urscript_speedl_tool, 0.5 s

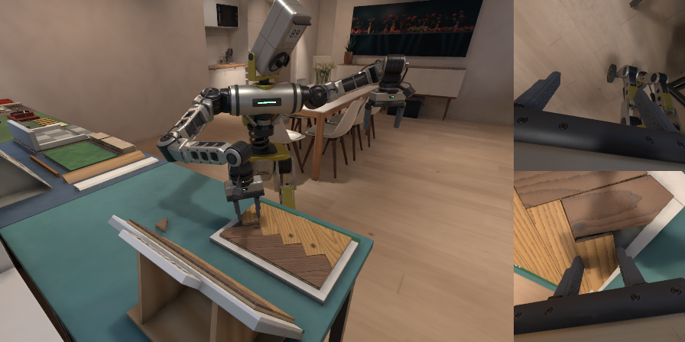R -30 486 687, 12 99 2, -98 12 -13, 49. L 457 280 952, 0 100 0, -99 0 -14, 110. Base. Camera 531, 0 44 90, 100 1 0

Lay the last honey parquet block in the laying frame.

speedl(in_tool([0.003, 0.000, 0.012, 0.00, 0.02, 0.00]), a=5) # right
rq_move(154) # right
speedl(in_tool([0.000, 0.000, 0.000, 0.00, 0.00, 0.00]), a=5) # left
rq_move(0) # left
set_base([0.000, 0.000, 0.000])
